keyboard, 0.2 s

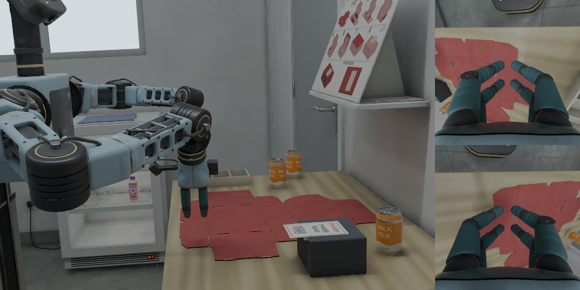R -65 339 1083, -2 93 38, -5 -38 93, 10, tips 19 -13 131, 19 13 131, -19 13 131, -19 -13 131. L -87 340 1453, 2 93 -38, -5 38 93, 9, tips 19 13 131, 19 -13 131, -19 -13 131, -19 13 131. Base. Camera 433, -1 18 98, 100 5 0

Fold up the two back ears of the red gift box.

R> a3 f17 s3 x1 L> a2 f17 s3
